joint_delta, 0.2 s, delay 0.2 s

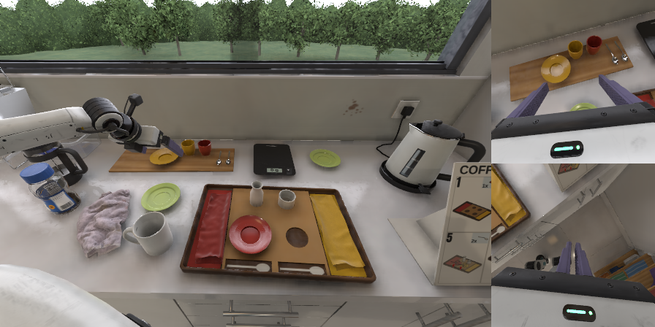R joints 67 77 -56 140 87 -99 78, 326 -302 149, 14 -5 -99, -31 -95 0, 10. L joints 97 89 -103 102 -114 54 -140, 518 548 132, 57 19 -80, 31 -95 0, 128. Torso joints 396. Base. Head 26 39. Camera 147 37 526, 70 34 -63, 44 -90 0

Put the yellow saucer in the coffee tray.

R498500500499499500500500 L489448458316604401351500 B500500500
